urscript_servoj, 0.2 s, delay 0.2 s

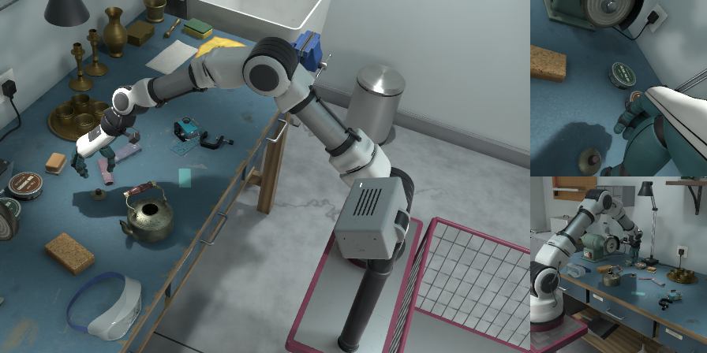R joints -4 45 3 82 29 27 -59, 995 24 101, -2 -11 -99, 77 64 -9, 47, tips 15 16 125, 21 78 125, 4 78 126, -13 78 122. Camera 286 998 1242, 19 -70 -69, -92 -36 12
servoj([-0.0686, 0.7854, 0.0442, 1.4257, 0.5110, 0.4795, -1.0275])
rq_move(130)
set_thumb([0.015, 0.016, 0.125])
set_index([0.021, 0.078, 0.125])
set_middle([0.004, 0.078, 0.126])
set_ring([-0.013, 0.078, 0.122])

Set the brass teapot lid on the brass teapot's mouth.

servoj([0.0975, 0.8570, 0.2359, 1.4015, 0.5819, 0.4833, -1.2330])
rq_move(129)
set_thumb([0.014, 0.016, 0.125])
set_index([0.021, 0.078, 0.126])
set_middle([0.004, 0.077, 0.125])
